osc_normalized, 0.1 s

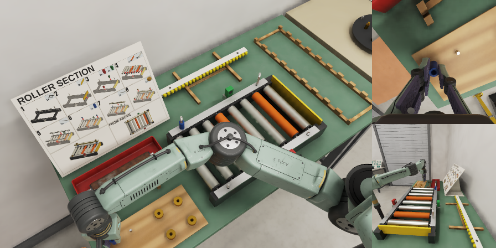R 540 556 893, 0 0 -100, -50 -87 0, 15. Base. Camera 236 486 1815, 46 -29 -84, -55 -84 -2

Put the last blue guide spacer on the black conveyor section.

[0.000, 0.000, 0.034, 0.000, 0.000, 0.000, 0.88, 0.000, 0.000, 0.000]
